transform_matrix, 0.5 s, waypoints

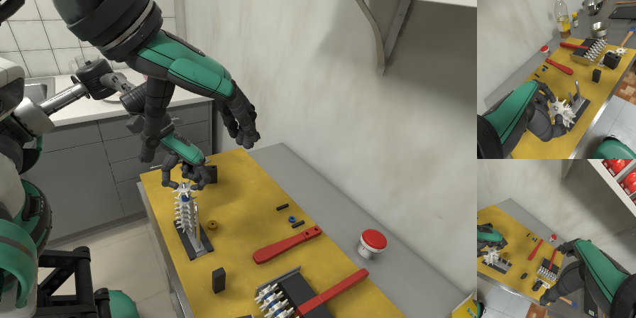R 394 -303 434, 0 0 -100, 100 0 0, 96, tips 15 -12 123, 21 106 124, 4 106 125, -13 107 122, -28 104 102. L 428 -124 186, -21 -19 -96, -89 45 10, 15, tips 18 -26 107, 17 -66 108, 6 -44 64, -10 -43 57, -21 -41 52. Base. Camera 299 -564 613, 42 69 -59, 87 -49 6
right matrix: 0.002 1.000 -0.001 0.394 1.000 -0.002 0.000 -0.303 0.000 -0.001 -1.000 0.434; gripper: 0.096; thumb: 0.015 -0.012 0.123; index: 0.021 0.106 0.124; middle: 0.004 0.106 0.125; ring: -0.013 0.107 0.122; little: -0.028 0.104 0.102
left matrix: -0.413 -0.887 -0.206 0.428 -0.872 0.451 -0.191 -0.124 0.263 0.101 -0.960 0.186; gripper: 0.015; thumb: 0.018 -0.026 0.107; index: 0.017 -0.066 0.108; middle: 0.006 -0.044 0.064; ring: -0.010 -0.043 0.057; little: -0.021 -0.041 0.052
base: 0.000 0.000 0.000

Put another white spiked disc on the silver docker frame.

right matrix: 0.002 1.000 -0.001 0.394 1.000 -0.002 0.000 -0.302 0.000 -0.001 -1.000 0.434
left matrix: -0.368 -0.909 -0.197 0.429 -0.892 0.404 -0.201 -0.123 0.262 0.101 -0.960 0.170; gripper: 0.000; thumb: 0.017 -0.028 0.105; index: 0.018 -0.061 0.106; middle: 0.006 -0.045 0.064; ring: -0.011 -0.042 0.056
